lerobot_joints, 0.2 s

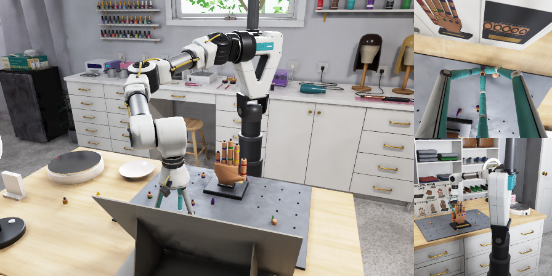R joints 64 71 -72 63 -94 79 -35, 515 -586 32, 0 0 -100, -90 -43 0, 10, tips 0 -12 198, 9 5 199, -10 5 199. Torso joints 446. Base. Camera 1187 -799 611, -83 39 -40, 42 91 -1
{"j1.pos": 63.8, "j2.pos": 71.2, "j3.pos": -72.3, "j4.pos": 62.8, "j5.pos": -94.2, "j6.pos": 79.3, "j7.pos": -34.9, "grip.pos": 6, "thumb_x.pos": 0.0, "thumb_y.pos": -12.4, "thumb_z.pos": 198.5, "index_x.pos": 9.2, "index_y.pos": 5.1, "index_z.pos": 198.9, "middle_x.pos": -9.8, "middle_y.pos": 5.1, "middle_z.pos": 198.6, "t1.pos": 445.5, "forward.pos": 0.0, "left.pos": 0.0, "turn_left.pos": 0.0}

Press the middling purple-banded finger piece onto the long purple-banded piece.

{"j1.pos": 65.9, "j2.pos": 72.1, "j3.pos": -71.6, "j4.pos": 64.1, "j5.pos": -94.7, "j6.pos": 82.2, "j7.pos": -34.4, "grip.pos": 0, "thumb_x.pos": 0.0, "thumb_y.pos": -5.5, "thumb_z.pos": 196.3, "index_x.pos": -0.5, "index_y.pos": -0.2, "index_z.pos": 194.7, "middle_x.pos": 0.5, "middle_y.pos": 0.1, "middle_z.pos": 194.6, "t1.pos": 445.6, "forward.pos": 0.0, "left.pos": 0.1, "turn_left.pos": 0.0}
